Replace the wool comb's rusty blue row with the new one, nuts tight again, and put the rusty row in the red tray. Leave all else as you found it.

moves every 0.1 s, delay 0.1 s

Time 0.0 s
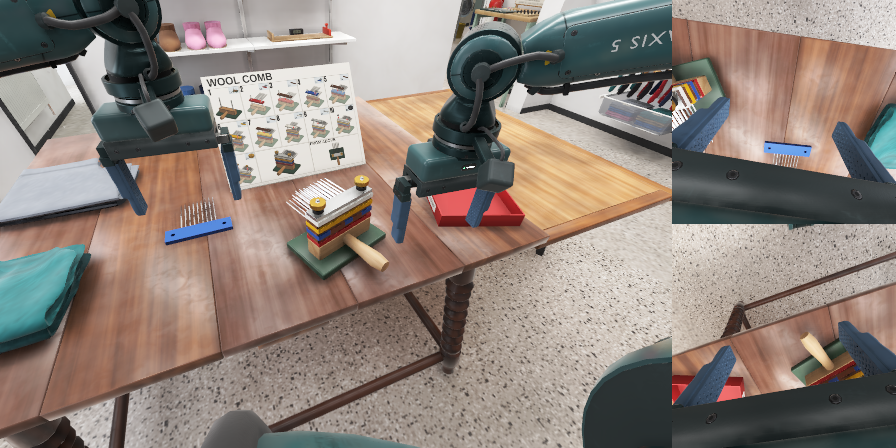C542 R535573329501600500404501473110e599500295 L449563331500600500404500472110e399516276

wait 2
R502499501500501500500
R505498502501502500500
R508497504501503500500
R511495505501503500500e506498492
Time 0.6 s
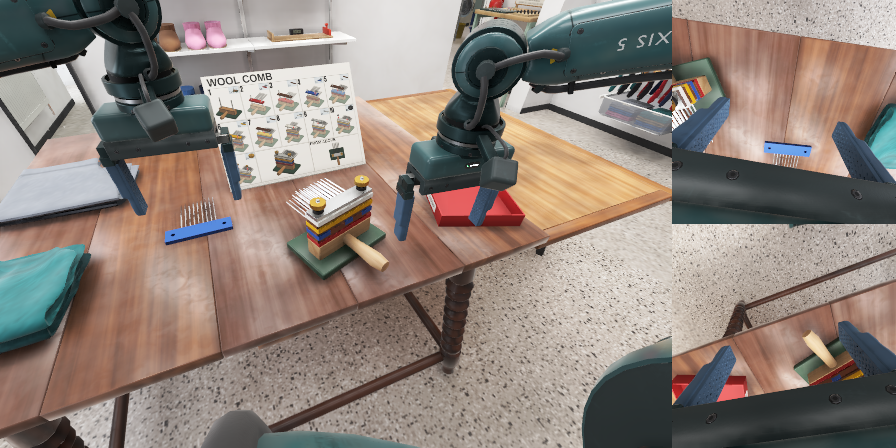C542 R537572330501600501403501476110e601501294 L449563331500600500404500472110e399516276

R514494506502504500500e507497490
R517493506502506500500e509499488
R520493507502507500500e511501487
R523492507502508500500e513502486
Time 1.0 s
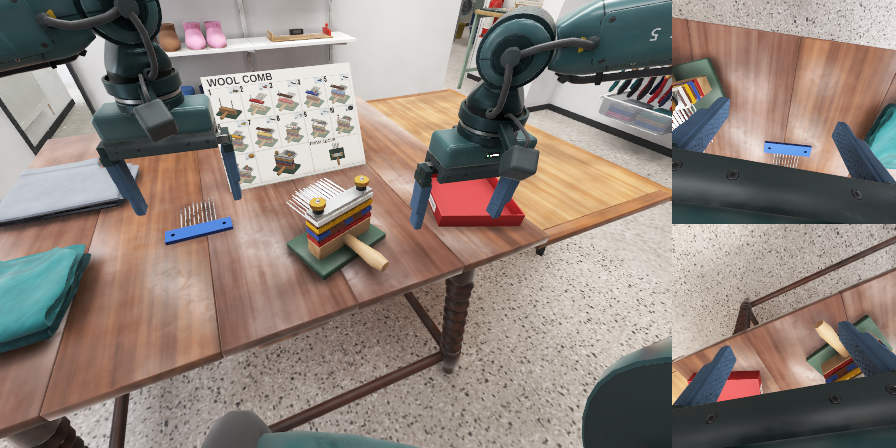C542 R543570332500600503401501483110e603500290 L449563331500600500404500472110e399516276

R525491506502508501500e514503484
R525492506502509501500e514505484
R527492505502509501500e515507482
R528493504502509502500e516508481
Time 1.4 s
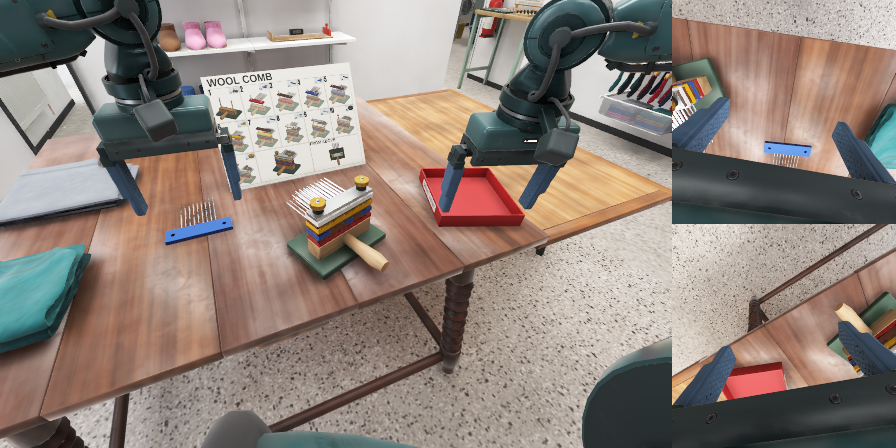C542 R554566335499600506400500496110e610502283 L449563331500600500404500472110e399516276

R528495502501510503500e516511481
R527497501501510504500e515513482
R525499500500509504500e515516483
R523500499500508505500e514519485
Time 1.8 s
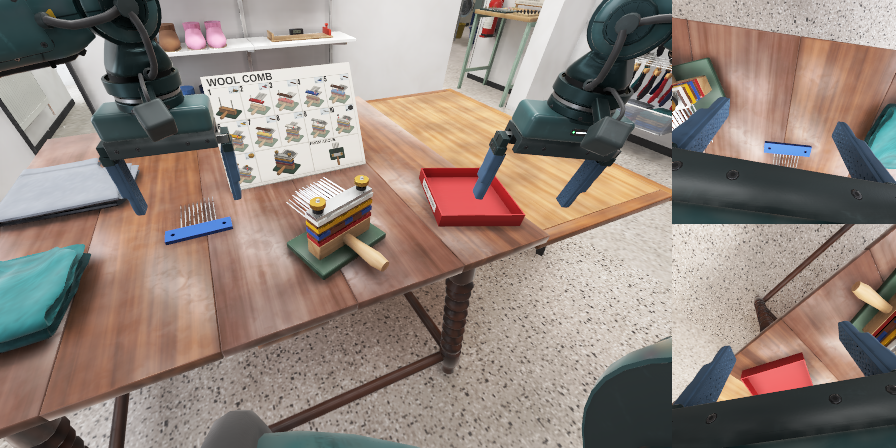C542 R568564335494599509401493512110e619509273 L449563331501600500404500472110e399516276

R520503499499508505500e514521487
R517505499499507506500e512523490
R513507499498505507500e511526492
R509509499498504506500e508525496
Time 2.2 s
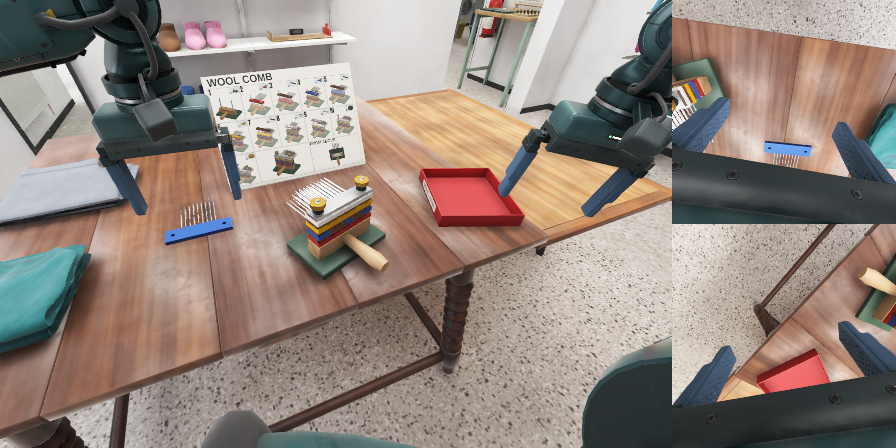C542 R575566335486599509404484522110e623517269 L449563331501600500404500472110e399516276

R505510499497503506500e506526500
R500511500497501506500e505527502
R496511502497500506500e503528506
R492510502497499506500e501526510
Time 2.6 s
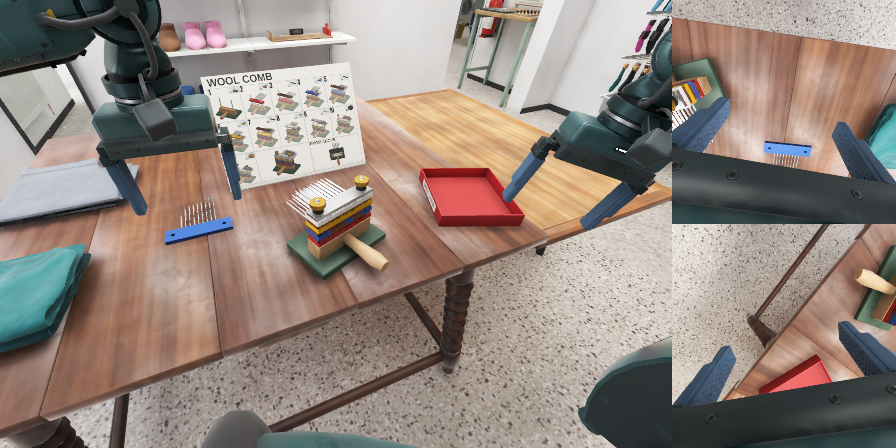C542 R576570335476597505406476525110e626529268 L449563331500600500404500472110e399516276

R487509503497497505500e498523513
R484507505498495504500e495520517
R482505505498494503500e493518519
R481503506498494501500e492514521 Le500498500
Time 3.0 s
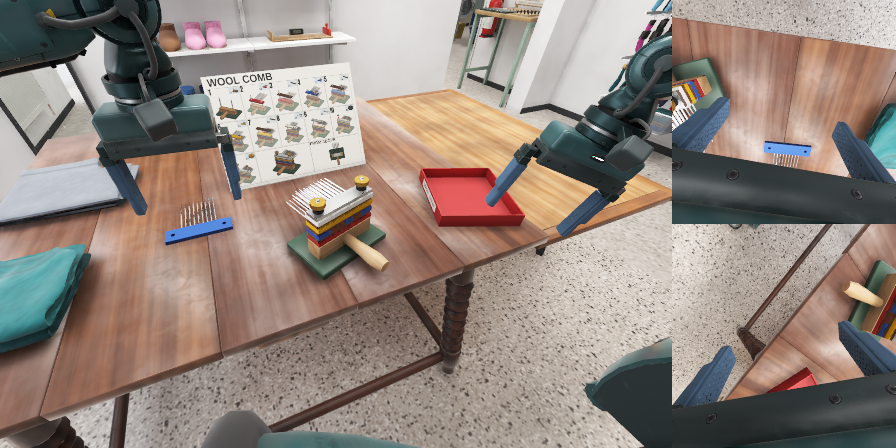C542 R570574337469595500407470521110e625539274 L449563331500600500404500472110e399516276

R480502506498493500500e491510523
R478498507499492499500e489506525
R479496507500493498500e489503522
R481495506501493497500e488498522
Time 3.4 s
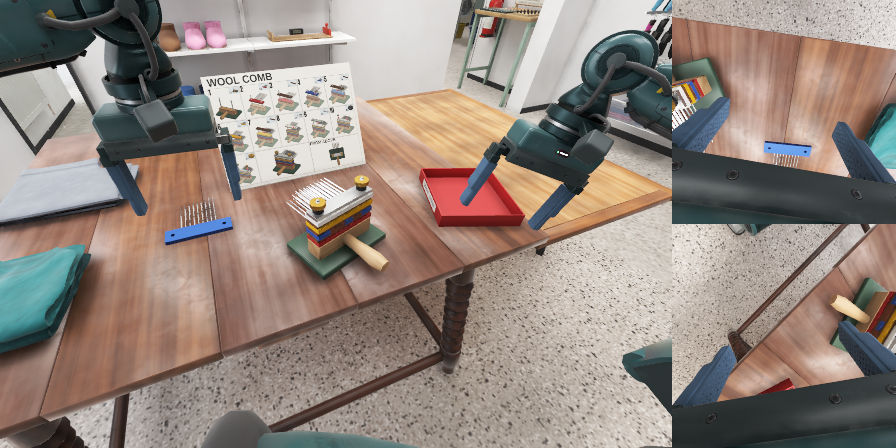C542 R560574340471595494405471511110e620544286 L449563331500600500404500472110e399516276

R482494506501493496500e488496520
R484492505501493496500e488492520
R485491505501494495500e488490518
R487490505502494494500e487488517 Le500500500
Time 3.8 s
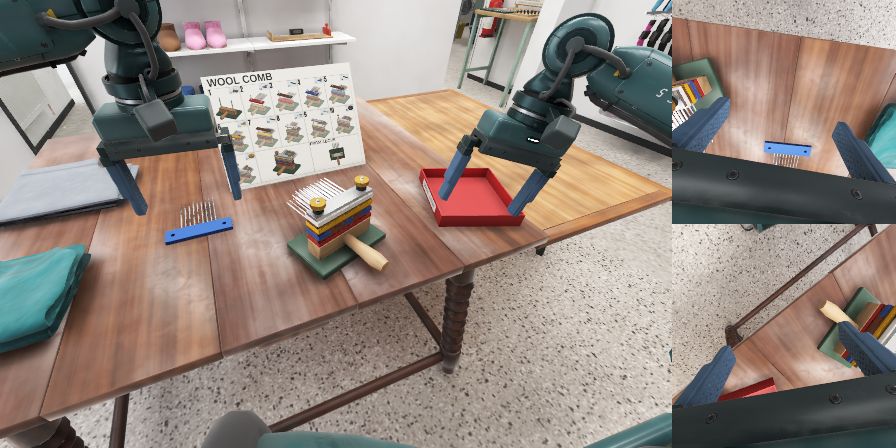C542 R553571342478597493402478500110e614541295 L449563331500600500404500472110e399516276

R489490505502495494500e488488514
R491489505503495494500e489488512
R493490504503496494500e490487510
R494490504502497494500e491485508
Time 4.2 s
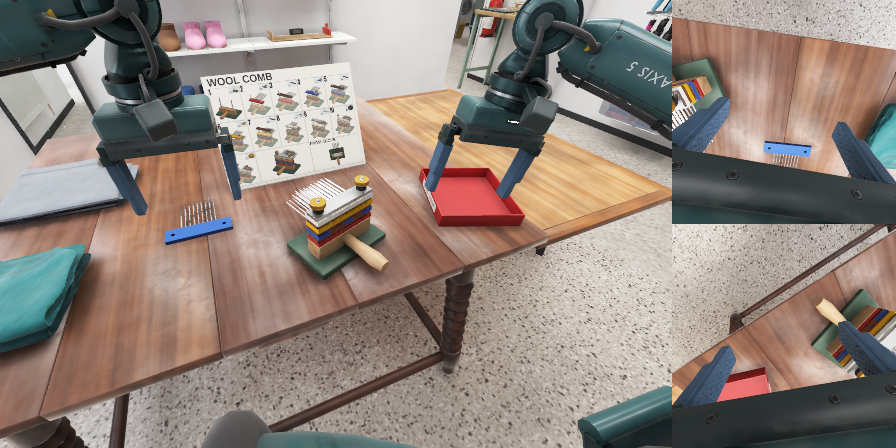C542 R549566344488599495401487492110e609535301 L449563331500600500404500472110e399516276

R496490504502497494500e491484507
R497491503503498494500e493487505
R497492502503498495500e494489504
R498493502502499496500e494491504
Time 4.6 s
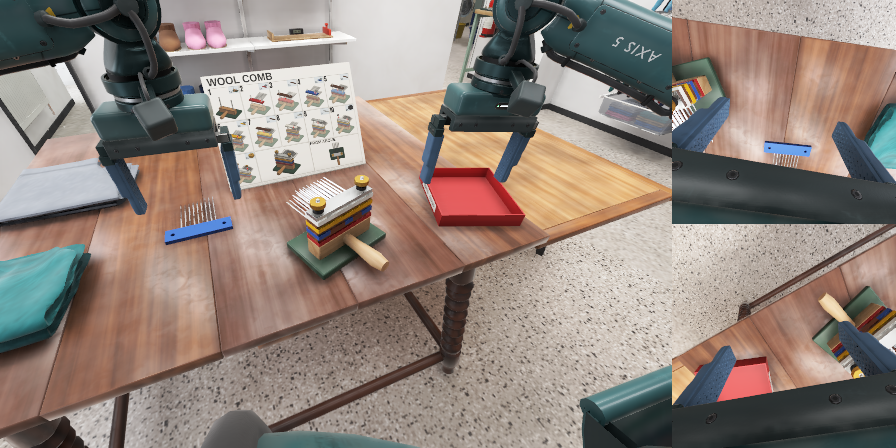C542 R547562346497600499401497488110e606529303 L449563331500600500404500472110e399516276

R499494502501499497500e495493503
R500496501501499498500
R500498500
R500499500500500499500
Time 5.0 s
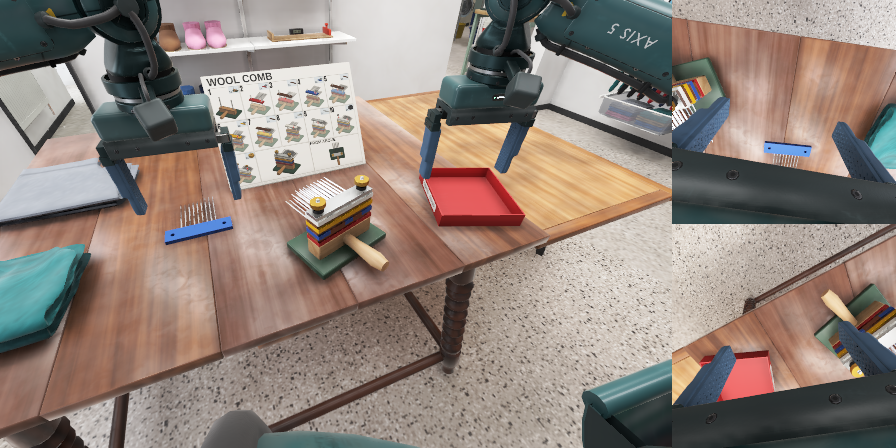C542 R547560346500600500401500487110e604527304 L449563331500600500404500472110e399516276

hold
hold
hold
B504497499
B515490498
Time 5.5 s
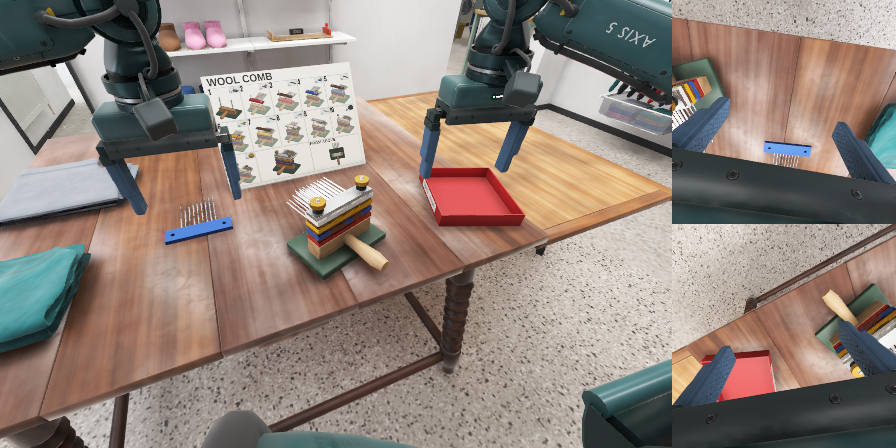C541 R547560346501600500401501487110e604527305 L449563331500600500404500472110e399516277

B528482497
B538476495
B542473494
B541474495
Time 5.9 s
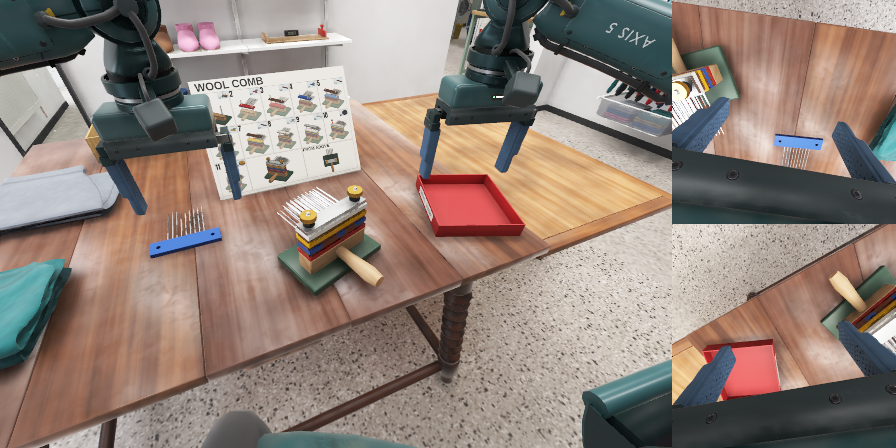C542 R547560346501600500401501487110e605527307 L449563331501600500404500472110e400516279

B533479496
B519488497
hold
hold
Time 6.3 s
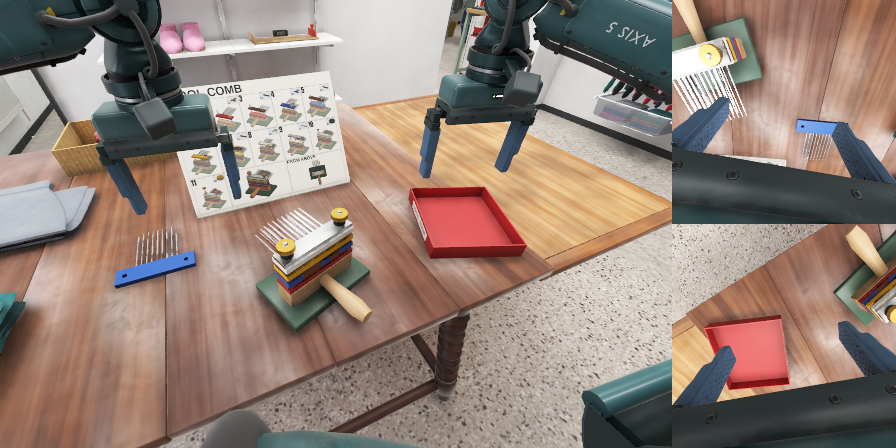C542 R547560346501600499401501487110e604527303 L449563330500600499404500472110e399516275

hold
hold
hold
hold
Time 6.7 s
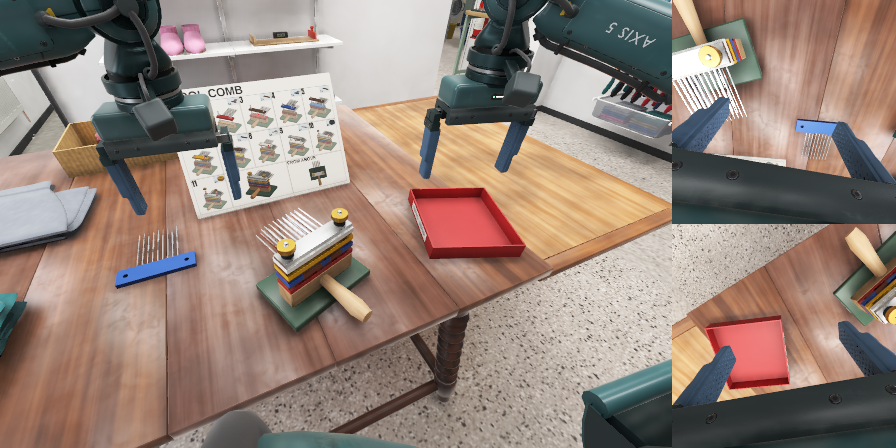C542 R547560346501600500401501487110e604527304 L449563331500600500404500472110e399516276

R497503506500500500460 L507503501500508500460
R493507514500500500460 L517507503500518500460
R487512525500500500460 L532512504500532500460
R482516534500500500460 L543516504500543500460
